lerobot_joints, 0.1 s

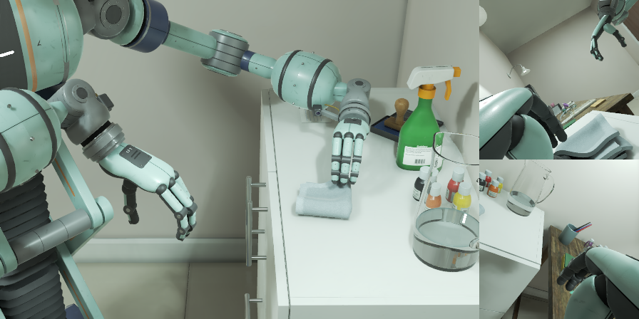R joints 89 24 -90 126 -133 81 -100, 453 40 139, 8 4 -100, 90 42 9, 76, tips 15 2 124, 21 92 126, 4 92 125, -12 93 121. L joints 3 61 0 74 141 -71 -91, 488 448 43, 36 -57 -74, -41 62 -67, 19, tips 15 -30 124, 21 -63 125, 4 -64 125, -12 -63 122. Torso joints 341. Camera 1137 -483 765, -60 61 -52, 71 70 0
{"right_j1.pos": 89.1, "right_j2.pos": 24.0, "right_j3.pos": -89.7, "right_j4.pos": 125.6, "right_j5.pos": -132.9, "right_j6.pos": 81.2, "right_j7.pos": -100.3, "right_grip.pos": 79, "right_thumb_x.pos": 15.0, "right_thumb_y.pos": 1.6, "right_thumb_z.pos": 124.1, "right_index_x.pos": 21.0, "right_index_y.pos": 92.3, "right_index_z.pos": 125.6, "right_middle_x.pos": 4.1, "right_middle_y.pos": 92.2, "right_middle_z.pos": 125.1, "right_ring_x.pos": -12.4, "right_ring_y.pos": 92.9, "right_ring_z.pos": 121.3, "left_j1.pos": 2.9, "left_j2.pos": 60.7, "left_j3.pos": 0.4, "left_j4.pos": 74.0, "left_j5.pos": 141.1, "left_j6.pos": -70.9, "left_j7.pos": -91.3, "left_grip.pos": 20, "left_thumb_x.pos": 14.7, "left_thumb_y.pos": -29.7, "left_thumb_z.pos": 124.2, "left_index_x.pos": 20.8, "left_index_y.pos": -63.3, "left_index_z.pos": 125.2, "left_middle_x.pos": 4.4, "left_middle_y.pos": -63.8, "left_middle_z.pos": 125.2, "left_ring_x.pos": -12.5, "left_ring_y.pos": -63.5, "left_ring_z.pos": 121.6, "t1.pos": 341.4}

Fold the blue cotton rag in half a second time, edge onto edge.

{"right_j1.pos": 89.1, "right_j2.pos": 24.0, "right_j3.pos": -89.7, "right_j4.pos": 125.6, "right_j5.pos": -132.9, "right_j6.pos": 81.2, "right_j7.pos": -100.3, "right_grip.pos": 79, "right_thumb_x.pos": 15.1, "right_thumb_y.pos": 1.8, "right_thumb_z.pos": 124.1, "right_index_x.pos": 21.0, "right_index_y.pos": 92.5, "right_index_z.pos": 125.6, "right_middle_x.pos": 4.1, "right_middle_y.pos": 91.9, "right_middle_z.pos": 125.1, "right_ring_x.pos": -12.4, "right_ring_y.pos": 93.1, "right_ring_z.pos": 121.3, "left_j1.pos": 3.0, "left_j2.pos": 60.5, "left_j3.pos": 0.3, "left_j4.pos": 74.5, "left_j5.pos": 140.9, "left_j6.pos": -70.4, "left_j7.pos": -91.1, "left_grip.pos": 20, "left_thumb_x.pos": 14.8, "left_thumb_y.pos": -29.4, "left_thumb_z.pos": 124.3, "left_index_x.pos": 20.9, "left_index_y.pos": -63.3, "left_index_z.pos": 125.0, "left_middle_x.pos": 4.4, "left_middle_y.pos": -63.8, "left_middle_z.pos": 125.2, "left_ring_x.pos": -12.6, "left_ring_y.pos": -63.3, "left_ring_z.pos": 121.3, "t1.pos": 341.4}
